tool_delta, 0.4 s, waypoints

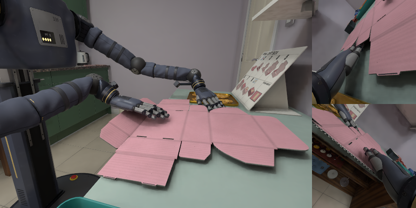R -51 232 521, 33 94 -7, 92 -34 -19, 30, tips 56 104 75, 26 144 96, 4 153 102, -17 145 97, -40 122 85. L 232 244 670, 20 96 -20, -11 22 97, 29, tips 55 -104 74, 26 -143 97, 5 -153 102, -17 -145 98, -39 -121 88. Base. Camera 1011, 0 27 96, 100 -1 0

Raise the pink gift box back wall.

R501496519500500500500t500500499i500500501m500500500r500500500l500500500 L500500500500500500501t502500500i500500500m499499499r500501501l500498497
